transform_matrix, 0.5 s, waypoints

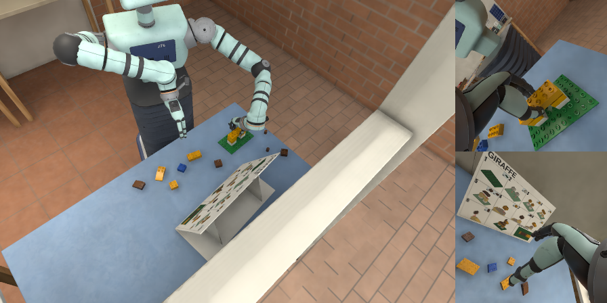R 483 3 286, 0 0 -100, 100 0 0, 81, tips 13 -10 103, 18 89 104, 3 89 105. L 425 281 68, -1 0 -100, 91 40 -1, 26, tips 13 -19 104, 17 -57 105, 3 -58 105. Camera 1169 -124 1156, -50 24 -83, 36 93 6
right matrix: 0.002 1.000 0.004 0.483 1.000 -0.002 -0.001 0.003 -0.001 0.004 -1.000 0.286; gripper: 0.081; thumb: 0.013 -0.010 0.103; index: 0.018 0.089 0.104; middle: 0.003 0.089 0.105
left matrix: -0.405 0.914 -0.012 0.425 0.914 0.405 0.001 0.281 0.006 -0.010 -1.000 0.068; gripper: 0.026; thumb: 0.013 -0.019 0.104; index: 0.017 -0.057 0.105; middle: 0.003 -0.058 0.105

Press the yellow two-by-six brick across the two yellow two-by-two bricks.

right matrix: 0.002 1.000 0.004 0.483 1.000 -0.002 -0.001 0.003 -0.001 0.004 -1.000 0.285
left matrix: -0.403 0.915 -0.011 0.424 0.915 0.403 0.002 0.281 0.006 -0.009 -1.000 0.060; gripper: 0.011; thumb: 0.016 -0.049 0.093; index: 0.017 -0.038 0.098; middle: 0.004 -0.048 0.102
